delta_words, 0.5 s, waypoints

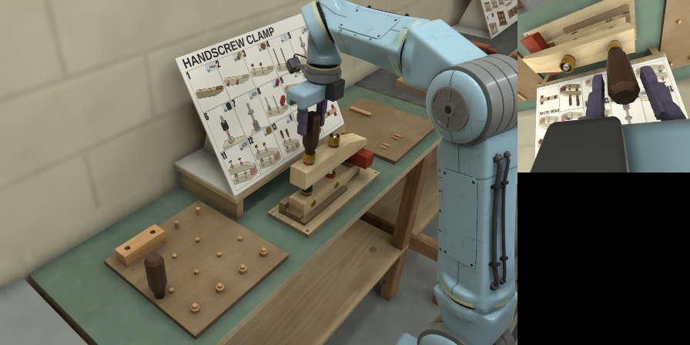R 120 442 819, 0 100 -1, -71 -1 -70, 43. Base. Camera 665, 0 57 82, 100 0 0

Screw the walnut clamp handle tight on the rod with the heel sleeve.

R left 20 down 1 away 5 ccw 58
